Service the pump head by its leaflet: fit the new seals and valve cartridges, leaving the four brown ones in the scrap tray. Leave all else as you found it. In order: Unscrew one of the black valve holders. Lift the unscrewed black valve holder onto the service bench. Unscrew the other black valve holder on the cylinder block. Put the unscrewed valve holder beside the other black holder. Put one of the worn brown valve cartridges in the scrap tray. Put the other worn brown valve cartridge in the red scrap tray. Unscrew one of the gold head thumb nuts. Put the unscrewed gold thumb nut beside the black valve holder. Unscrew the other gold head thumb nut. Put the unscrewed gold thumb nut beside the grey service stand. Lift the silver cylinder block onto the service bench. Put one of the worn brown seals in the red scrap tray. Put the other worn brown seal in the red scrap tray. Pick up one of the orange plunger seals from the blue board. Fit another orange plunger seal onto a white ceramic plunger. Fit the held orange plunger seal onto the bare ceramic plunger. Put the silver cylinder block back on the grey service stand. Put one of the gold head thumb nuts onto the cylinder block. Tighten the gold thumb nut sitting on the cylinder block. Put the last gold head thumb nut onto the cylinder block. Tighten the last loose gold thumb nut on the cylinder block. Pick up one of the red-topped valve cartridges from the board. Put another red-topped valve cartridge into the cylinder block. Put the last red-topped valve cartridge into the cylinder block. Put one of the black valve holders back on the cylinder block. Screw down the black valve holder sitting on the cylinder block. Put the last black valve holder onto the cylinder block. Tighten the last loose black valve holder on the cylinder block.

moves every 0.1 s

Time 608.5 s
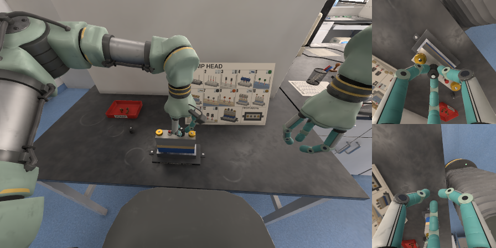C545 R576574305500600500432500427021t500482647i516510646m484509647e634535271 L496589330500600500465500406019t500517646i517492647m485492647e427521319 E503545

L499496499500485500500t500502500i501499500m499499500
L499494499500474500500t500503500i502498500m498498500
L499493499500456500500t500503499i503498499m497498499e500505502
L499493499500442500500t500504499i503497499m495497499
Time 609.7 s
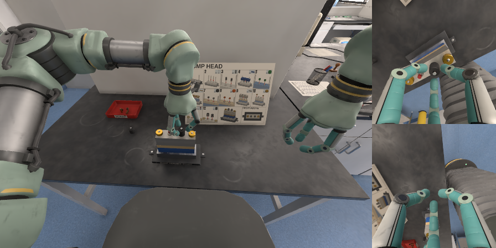C545 R576574305500600500432500427021t500482647i516510646m484509647e634535271 L496587330500600500600500501031t500524646i521488646m480489647e426526320 E503545

L499499499501426500500e499513504
L499499499500426500500
L499499499500426500500
L499499499500426500500
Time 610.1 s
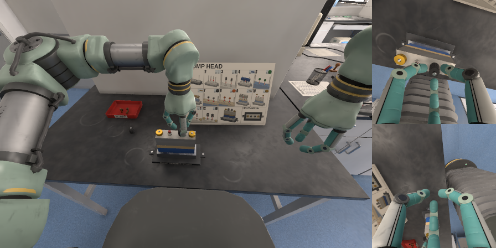C545 R576574305500600500432500427021t500482647i516510646m484509647e634535271 L496587330500600500568500574031t500524646i521488646m480489647e426529321 E503545

L499499499500426500500
L499499499500426500500e502515504
L499499499500426500500
L499499499500426500500
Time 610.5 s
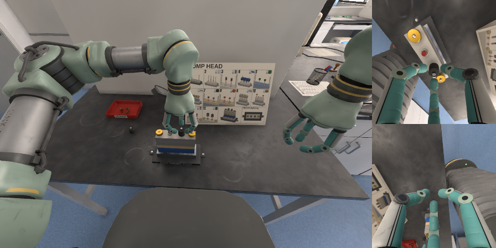C545 R576574305500600500432500427021t500482647i516510646m484509647e634535271 L496586330500600500492500600031t500524646i521488646m480489647e426534322 E503545

L499499498500427500500
L499499498500427500500e505520505
L499501499500426500500
L499503500500426500500
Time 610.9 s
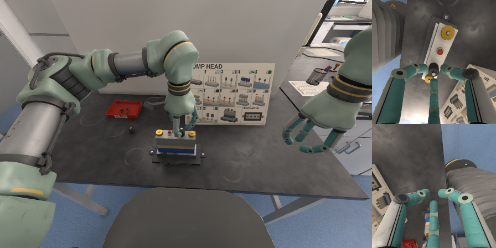C545 R576574305500600500432500427021t500482647i516510646m484509647e634536271 L496587330500600500422500562031t500524646i521488646m480489647e426540324 E503545

L499505500500426500500
L499505499500430500500
L499503498500449500500
L499502498500471500500
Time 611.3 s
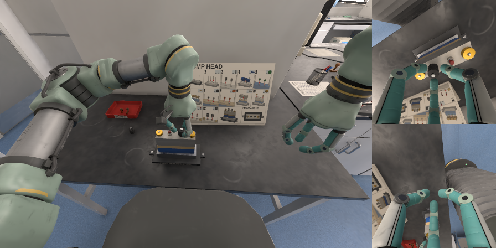C545 R576574305500600500432500427021t500482647i516510646m484509647e634536271 L496589330500600500400500497031t500524646i521488646m480489647e427546325 E503545

hold
hold
hold
hold
L499498499500502500500t500496500i496502500m505502500
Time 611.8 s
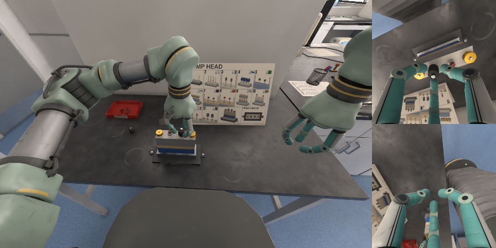C545 R576574305500600500432500427021t500482647i516510646m484509647e634536271 L496589330500600500400500491031t500524646i521488646m480489647e428547325 E503545

L499498499500504500500
L499498499500505500500t500496500i496502500m505503500
L499499499500508500500t500496500i496502500m505503499
L499499499500519500500t500496500i496502500m505503499
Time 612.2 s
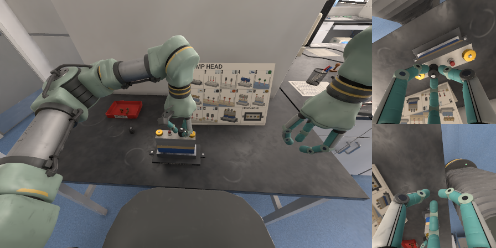C545 R576574305500600500432500427021t500482647i516510646m484509647e634536271 L496589330500600500400500498022t500519646i517490647m484491647e428547325 E503545

L499499499500533500500t500496500i500500499m501500499
L499499499500551500500t500498499i497502498m504502498
L499499499500565500500t500495497i492506495m510505495
L499499499500574500500t500491495i487509493m515507492
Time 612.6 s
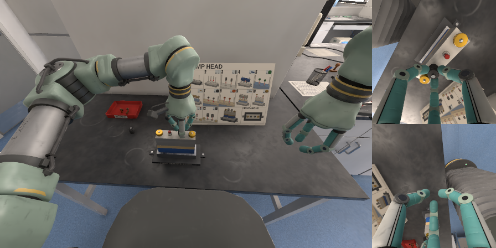C545 R576574305500600500432500427021t500482647i516510646m484509647e634536271 L496589330500600500414500552020t500517646i516490646m484492647e427543324 E503545

L499499499500577500500t500490495i486509493m516508492
L498499499500579500500t500491496m516507492
L498498499500579499500i487508494e499487497
L498498499500579499500
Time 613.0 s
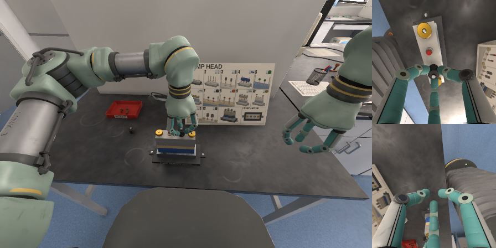C545 R576574305500600500432500427021t500482647i516510646m484509647e634535271 L496589330500600500484500599018t500517646i515491646m484492646e426537323 E503545

L498499499500579500500
L498499499500580500500
L499499499500580500500
L499499499500580500500
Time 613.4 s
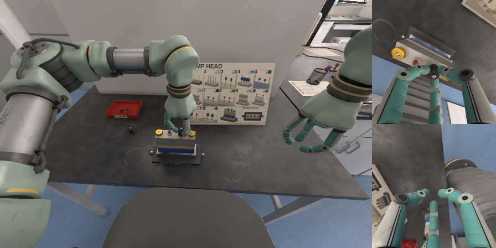C545 R576574305500600500432500427021t500482647i516510646m484509647e633535271 L496589330500600500567500575018t500517646i515491646m484493646e426532322 E503545

L499499499500579500500i488508494m516505492
L498499499500579500500
L498499499500579500500
L498499499500580500500
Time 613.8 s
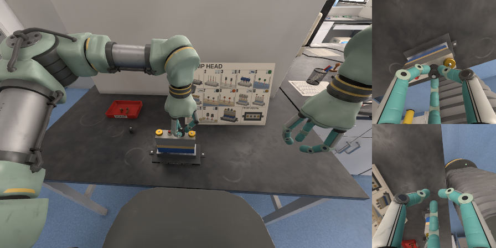C545 R576574305500600500432500427021t500482647i516510646m484509647e633535271 L496589330499600500600501507018t500517646i515491646m484493646e426527321 E503545

L498499499500580499500
L498499499500580500500
L498499500500579500500
L498499500500579500500
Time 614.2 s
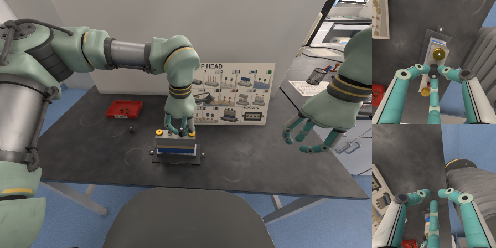C545 R576574305500600500432500427021t500482647i516510646m484509647e634535271 L496589330500600500561500420018t500517646i516492646m485493646e427523320 E503545

L499499500500580500500
L499499500500580500500
L499499500500576500500
L499499500500555500500
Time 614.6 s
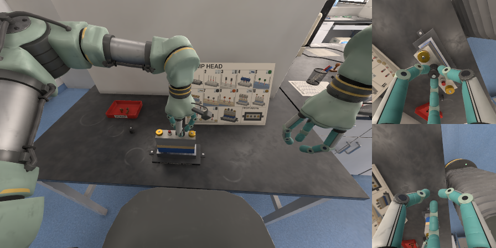C545 R576574305500600500432501427021t500482647i516510646m484509647e634535271 L496589330500600500479500402018t500517646i516492646m485492646e427521319 E503545

L499499499500531500500i487506493
hold
hold
Lt500494497i491504496m512503495
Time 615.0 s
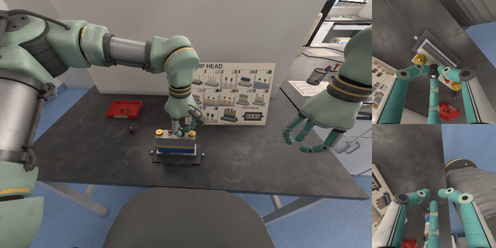C545 R576574305500600500432500427021t500482647i516510646m484509647e634535271 L496589330500600500462500407018t500517646i516491646m485492646e427520318 E503545

hold
Lt500497499i495502498m506501498
L499499499500497500500t500499500i499500500m500501500
L499497499500490500500t500501500i501499500m499500500
L499495499500480500500t500503500i502499500m498499500
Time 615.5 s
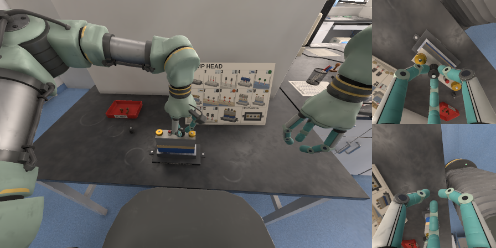C545 R576574305500600500432500427021t500482647i516510646m484509647e634535271 L496589330500600500465500406021t500518646i517491647m484492647e427520318 E503545

L499493499500465500500t500504500i503498500m497498500e499505502
L499492499500449500500e499506502
L499494499500437500500m497498500
L499496499501430500500t500501500
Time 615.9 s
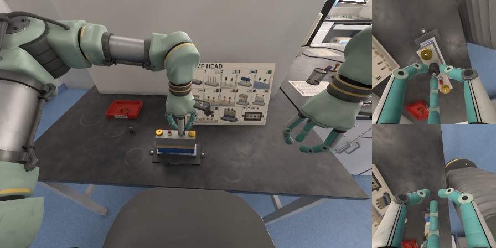C545 R576574305500600500432500427021t500482647i516510646m484509647e634535271 L496587330500600500512500401028t500522646i520489647m481490647e427521319 E503545

L499498499501427500500t500501500m499498500
L499499498501426500500
L499499498500426500500t500501500
L499499498500427500500
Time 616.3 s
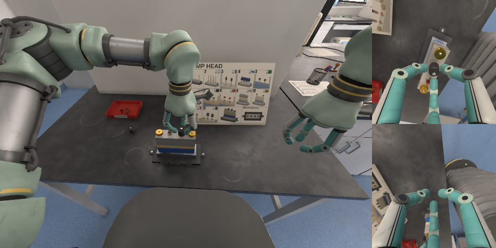C545 R576574305500600500432500427021t500482647i516510646m484509647e634535271 L496587329500600500581500441030t500523646i520489647m480488647e427523319 E503545

L499498499500426500500
L499498499500426500500
L499498499500426500500
L499499499500426500500
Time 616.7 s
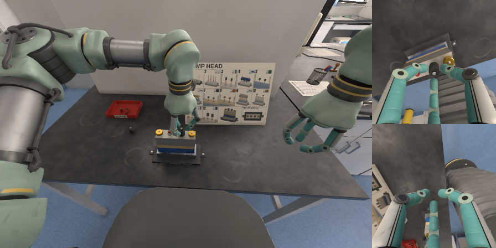C545 R576574305500600500432500427021t500482647i516510646m484509647e634535271 L496586329500600500598501519030t500523646i520489647m480488647e426526320 E503545

L499499499501426500500
L498499499500426500500e501516505
L498499499501427500500
L498499499500426500500
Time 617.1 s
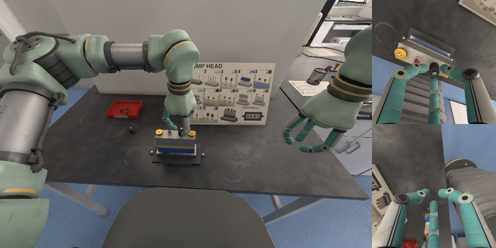C545 R576574305500600500432500427021t500482647i516510646m484509647e634535271 L496586330500600500553500585030t500523646i520489647m480488647e426530321 E503545

L499499499500426500500
L499499499500426500500
L499499499500426500500
L499499499500426500500
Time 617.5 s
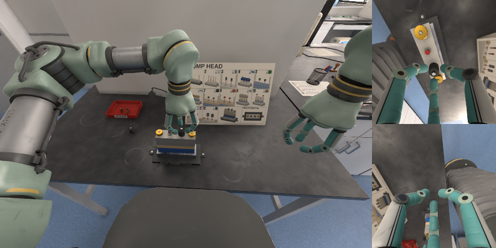C545 R576574305500600500432500427021t500482647i516510646m484509647e634535271 L496587330500600500474500597030t500523646i520489647m480488647e426534323 E503545

L499501499500426500500
L500504499500426500500
L500507499500427500500
L500510499500427500500e505528505
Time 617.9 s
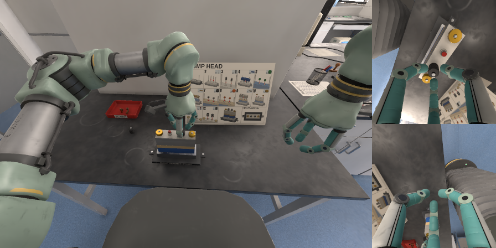C545 R576574305500600500432500427021t500482647i516510646m484509647e634535271 L496588330500600500412500547030t500523646i520489647m480488647e427540324 E503545

L500509499500439500500
L500506499500460500500
L499502499i500499500
hold
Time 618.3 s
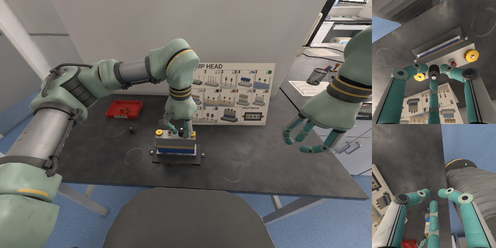C545 R576574305500600500432500427021t500482647i516510646m484509647e634536271 L496590330500600500400500497030t500523646i520489647m480488647e428546325 E503545

hold
hold
L499499499500502500500t500496500i496503500m504503500
L498499499500504500500t500495500m505503500
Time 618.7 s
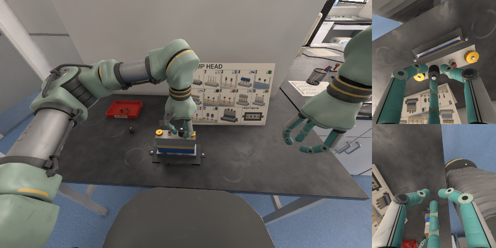C545 R576574305500600500432500427021t500482647i516510646m484509647e634536271 L496591330500600500400500495027t500522647i519489647m481489647e428546325 E503545

L498498499500505500500i496503500
L498499499500508500500t500495500i495503500m505503500
L499499499500519500500t500495500i499500500m505503500
L499499499500533500500t500499500i498501499m501501499
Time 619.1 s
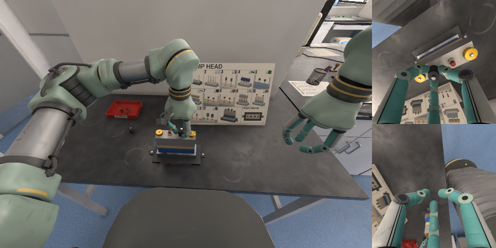C545 R576574305500600500432500427021t500482647i516510646m484509647e634536271 L496591330500600499400500508020t500518647i516490648m485492648e427546325 E503545

L499499499500551500500t500496498i493505496m507504496
L499499499500565500500t500492495i488508493m512506493
L499499499500574499500
L498498499500577499500t500492496i489508494m513504494
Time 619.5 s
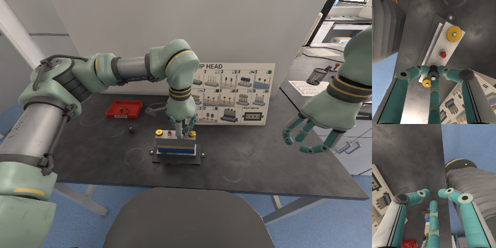C545 R576574305500600500432500427021t500482647i516510646m484509647e634536271 L496591330500600499429500571018t500517646i515490646m485493646e426541324 E503545

L498498498500579499500t500491496i488510493m514504493
L498498498500579500500t500490496i486511492m516505492
L498498498500579500500m517505492
L498498499500579500500t500490495m517505491
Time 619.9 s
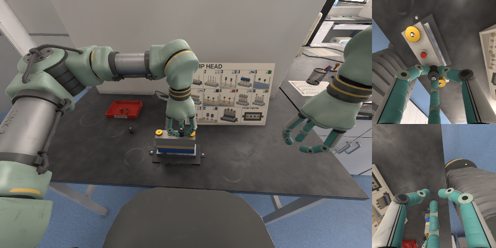C545 R576574305500600500432500427021t500482647i516510646m484509647e633535271 L496591330500600500509501600017t500516646i514491646m485494646e426535323 E503545

L498497499500580500500
L498498499500580500500m518504491e500488497
L498497499500580500500
L498497499500579499500
